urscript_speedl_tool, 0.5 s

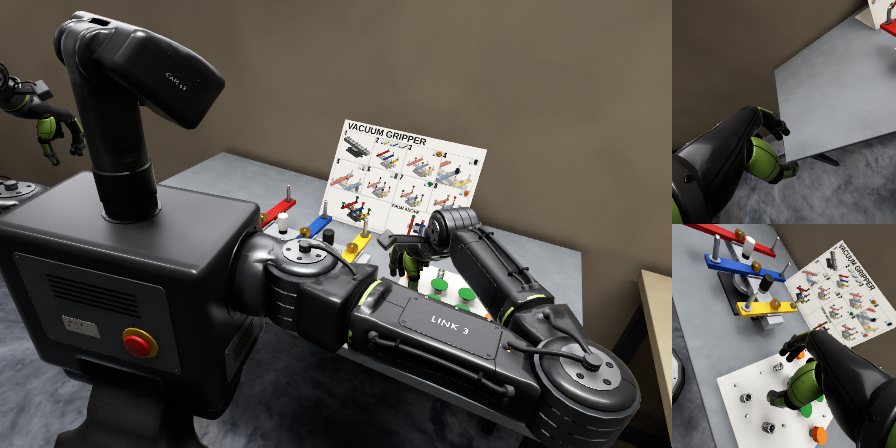R 170 536 650, 0 100 1, -20 -1 98, 57, tips 15 10 125, 24 83 126, 6 81 125, -9 40 66, -21 39 59. L -567 394 855, 0 100 0, -25 0 -97, 42, tips 15 -19 124, 23 -76 125, 6 -76 125, -10 -40 66, -21 -39 59. Base. Camera 660, 3 53 85, 100 -6 0

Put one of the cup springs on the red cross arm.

speedl(in_tool([-0.142, -0.169, 0.067, 0.00, 0.00, 0.50]), a=5) # right
rq_move(146) # right
set_thumb([0.000, 0.017, 0.000]) # right
set_index([0.000, -0.015, 0.000]) # right
set_middle([0.000, -0.013, 0.000]) # right
set_ring([0.000, 0.000, 0.000]) # right
set_little([0.000, 0.000, 0.000]) # right
speedl(in_tool([0.000, 0.002, -0.001, 0.00, 0.00, 0.00]), a=5) # left
rq_move(142) # left
set_thumb([0.000, 0.000, 0.000]) # left
set_index([0.000, 0.000, 0.000]) # left
set_middle([0.000, 0.000, 0.000]) # left
set_ring([0.000, 0.000, 0.000]) # left
set_little([0.000, 0.000, 0.000]) # left
set_base([0.000, 0.000, 0.000])
